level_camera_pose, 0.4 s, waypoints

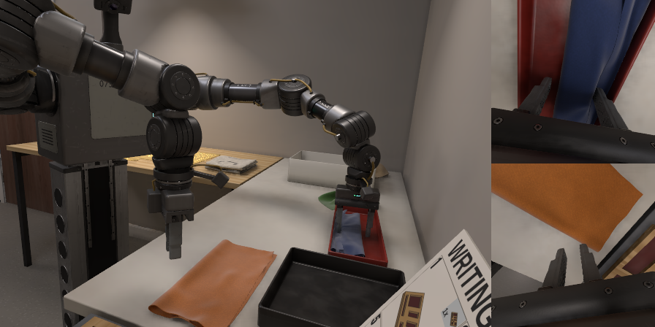R -119 290 555, 0 100 0, 39 0 -92, 22. L 317 361 843, 2 100 -1, -95 2 31, 66. Base. Camera 1161, 1 22 98, 100 -5 0
R470573389500600500539500408022 L579590461502600499405502531066 B500500500

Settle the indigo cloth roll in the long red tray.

L579591461502600499405502531061
